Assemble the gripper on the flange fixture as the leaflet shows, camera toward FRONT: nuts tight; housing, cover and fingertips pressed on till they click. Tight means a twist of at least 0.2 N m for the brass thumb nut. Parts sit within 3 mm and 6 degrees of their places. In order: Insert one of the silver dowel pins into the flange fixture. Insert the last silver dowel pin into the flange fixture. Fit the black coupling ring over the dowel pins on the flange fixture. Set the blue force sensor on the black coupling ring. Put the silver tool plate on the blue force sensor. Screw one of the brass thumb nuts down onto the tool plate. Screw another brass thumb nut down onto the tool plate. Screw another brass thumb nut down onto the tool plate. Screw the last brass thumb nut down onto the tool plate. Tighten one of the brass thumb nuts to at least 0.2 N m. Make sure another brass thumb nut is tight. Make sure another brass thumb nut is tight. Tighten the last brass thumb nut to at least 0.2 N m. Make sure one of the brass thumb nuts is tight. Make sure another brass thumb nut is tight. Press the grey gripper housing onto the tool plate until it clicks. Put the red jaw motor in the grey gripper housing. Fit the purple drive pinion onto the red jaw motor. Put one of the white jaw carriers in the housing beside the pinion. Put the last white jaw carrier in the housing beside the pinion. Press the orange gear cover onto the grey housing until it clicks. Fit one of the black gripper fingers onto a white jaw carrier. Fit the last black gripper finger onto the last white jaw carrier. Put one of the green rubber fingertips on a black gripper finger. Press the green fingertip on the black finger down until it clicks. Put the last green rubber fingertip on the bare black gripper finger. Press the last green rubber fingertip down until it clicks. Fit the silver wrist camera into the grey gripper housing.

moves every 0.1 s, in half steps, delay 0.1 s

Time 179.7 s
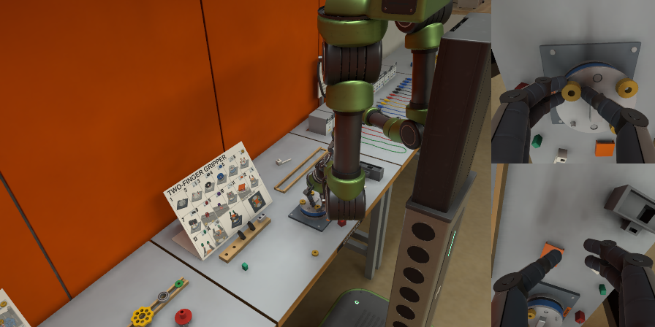C533 R579735605500600500599500485027t500477646i512521646m488522646e625661523 L544746538500600500428500569018t500518645i512484647m488482647e548662445

L500486497500376500500t500503500i500497500m500497500
L500492497500358500500m500498500
L500496497498354501500i500497500m500498500
L500498497498352501500t500501500
L500498497498352501500i500498500m500499500
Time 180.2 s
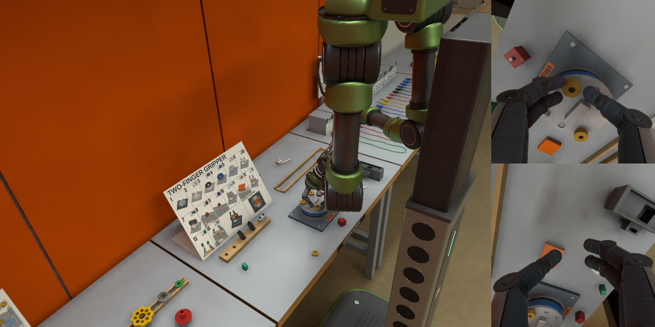C533 R579735605500600500599500485027t500477646i512521646m488522646e625661523 L544744538501600501400501492024t500521645i512480647m488480647e550663458

L502498496498352501500t500501500m500499500
L501498494502352499500
L502498493507354497500
L502498493515354493500
L502498493517354492500
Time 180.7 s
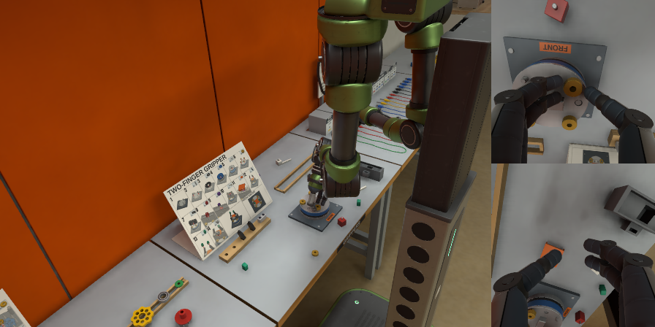C533 R579735605500600500599500485027t500477646i512521646m488522646e625661523 L544744538500600505454504411026t500522645i512479647m488479647e550662468

L502498493508354491500
L502498496497354490500
L502498499487354490500
L501500502481354489500
L503500503485354491500
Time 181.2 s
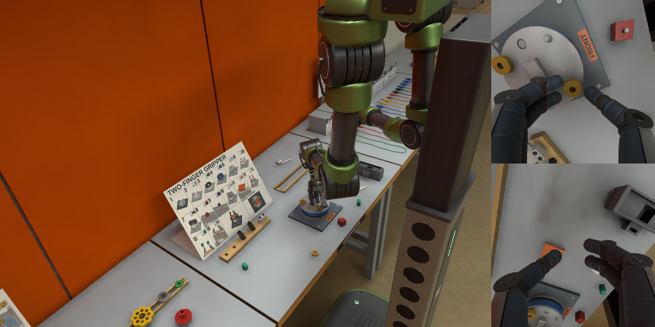C533 R579735605500600500599500485027t500477646i512521646m488522646e625661523 L544744537498600506550506414026t500522645i512479647m488479647e548662467

L503500500491354492500
L503502497496354495500
L503504497500352497500
L502510496502352499500
L502514499502360499500
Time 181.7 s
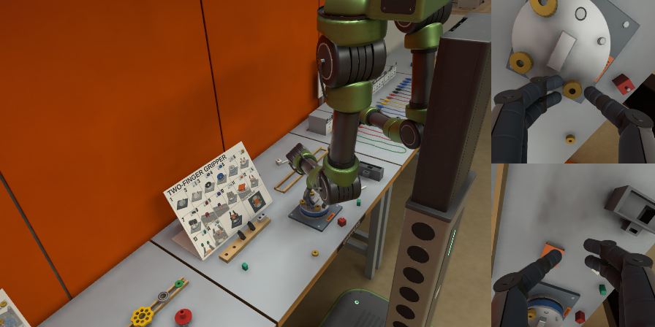C533 R579735605500600500599500485027t500477646i512521646m488522646e625661523 L544745538500600499600500496026t500522645i512479647m488479647e549663458

L502510499502398499500
L500506500
hold
L500500500501494502500
L500500497
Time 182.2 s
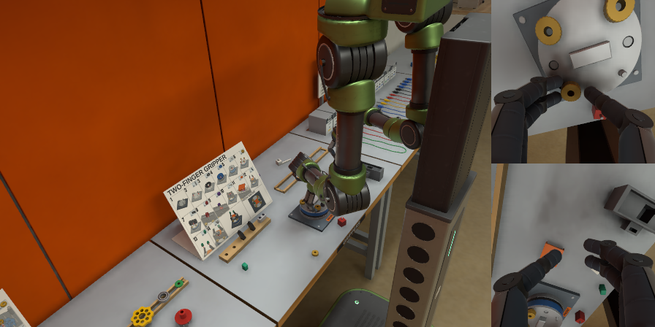C533 R579735605500600500599500485027t500477646i512521646m488522646e625661523 L544746538501600500587499549026t500522645i512479647m488479647e551663451

hold
hold
hold
Lt500497500i500504500m500504500
Lt500496500i500505500m500505500
Li500505500m500505500
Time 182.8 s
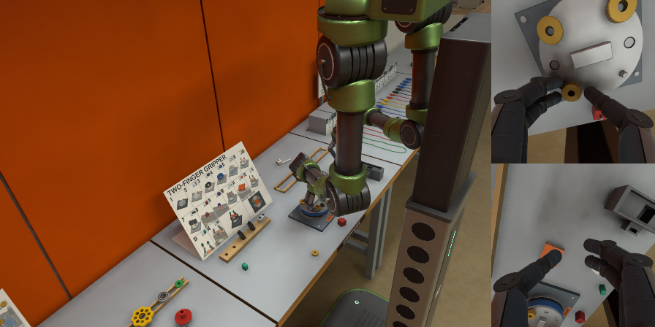C533 R579735605500600500599500485027t500477646i512521646m488522646e625661523 L544746538500600500587500549024t500521645i512480647m488480647e551663450

Lt500496500i500505500m500505500
Lt500496500i500501500m500501500
Lt500499500i500501499m500501499
Lt500497499i500504499m500504499
Lt500494498i500507498m500507498
L502500499500508500500t500492497i500508498m500508498
L502500499500544500500t500493497
L502500499500588500500t500492497m500508498
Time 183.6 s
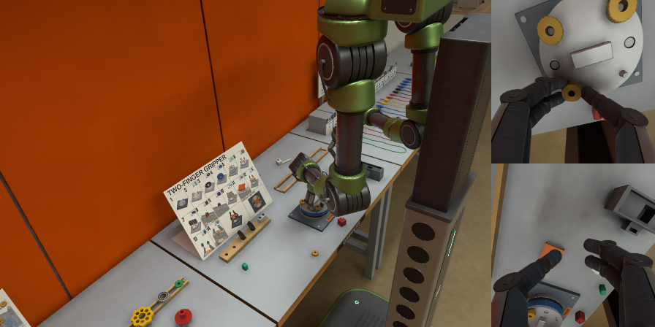C533 R579735605500600500599500485027t500477646i512521646m488522646e625661523 L544746538500600500588500547016t500517645i512484647m488484647e551663451

L502500499500624500500
L502500499500640500500i500507498m500507498
L502498496499646498500
L500498497499648498500
L500498497500648500500
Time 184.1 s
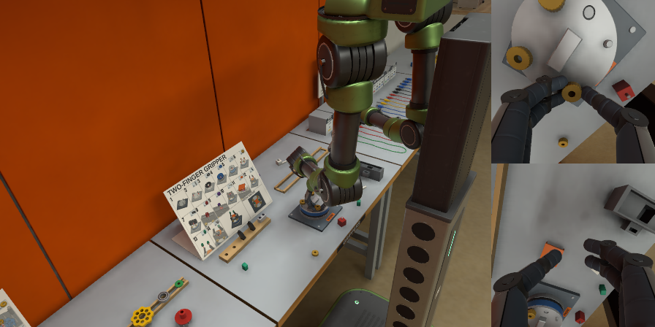C533 R579735605500600500599500485027t500477646i512521646m488522646e625661523 L544746538499600501594501466016t500517645i512485647m488484647e547662465

L500500497501648502500
L500500497507648505500
L499498496509648505500
L500498497501648504500
L499500498493648503500
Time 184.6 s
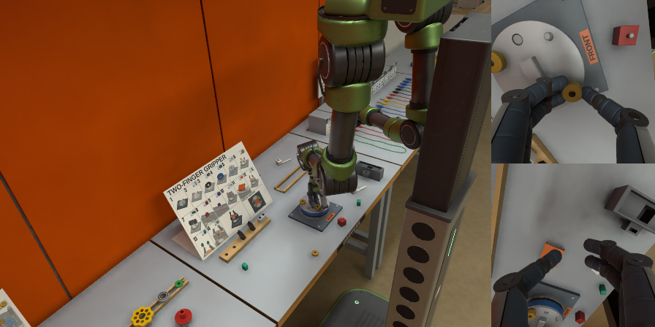C533 R579735605500600500599500485027t500477646i512521646m488522646e625661523 L544746537500600506521505402015t500517645i512485647m488485647e548662470

L498500501488648504500
L498500501491648505500
L498500501495650504500
L499500498500650503500
L499500498501650502500
